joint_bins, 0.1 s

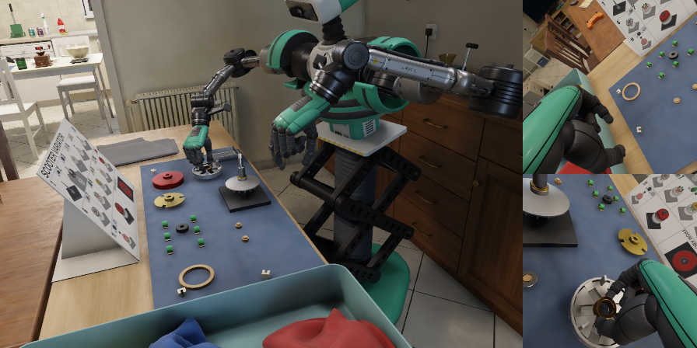R joints 61 82 -67 125 80 -41 9, 441 -210 43, -10 14 -98, 82 57 0, 15, tips 15 26 124, 15 67 125, 6 43 75, -10 40 67, -21 39 60. L joints 130 88 -99 114 94 -70 8, 490 342 258, 0 0 -100, -94 34 0, 20, tips 15 -22 124, 15 -71 125, 6 -43 74, -10 -40 66, -21 -39 60. Torso joints 177. Base. Camera 913 922 572, -47 -78 -43, -84 54 -6

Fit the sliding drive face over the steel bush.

128 128 128 128 128 128 128 0 128 133 127 128 124 127 128 128 127 128 128 127 128 128 127 128 128 128 128 128 128 128 53 128 128 128 128 128 128 128 128 128 128 128 128 128 128 128 128 128 128 128
